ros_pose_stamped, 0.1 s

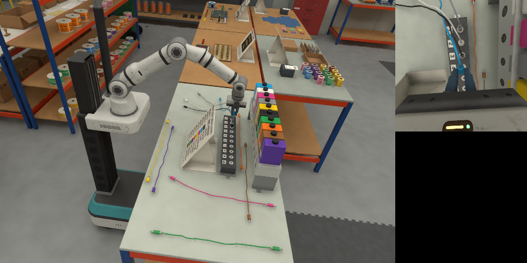R 716 55 185, 0 19 -98, 100 1 0, 13. Base. Camera 599 -1275 1066, -5 78 -62, 99 12 7
pose: {position: {x: 0.7163, y: 0.0546, z: 0.1849}, orientation: {x: -0.699, y: -0.708, z: -0.068, w: 0.070}}
gripper: {position: 0.0131}
base: {forward: 0.0000, left: 0.0000, turn_left: 0.000}

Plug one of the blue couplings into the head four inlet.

pose: {position: {x: 0.7182, y: 0.0469, z: 0.1700}, orientation: {x: -0.692, y: -0.701, z: -0.123, w: 0.125}}
gripper: {position: 0.0005}
base: {forward: 0.0001, left: 0.0000, turn_left: 0.000}
